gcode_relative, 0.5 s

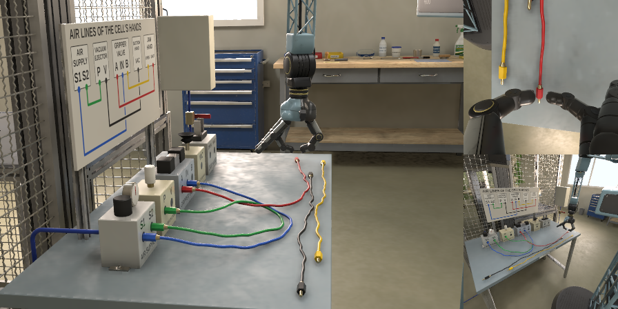R 418 -417 39, 2 0 -100, 99 -14 2, 18, tips 0 -22 158, 30 125 157, 0 20 160, -30 121 160. Base. Camera 873 1393 493, -13 -96 -24, -99 14 -2

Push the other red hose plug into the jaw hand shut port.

G91 G1 X1.0 Y5.1 Z-27.5 A0.0 B0.0 C0.0 S17.7
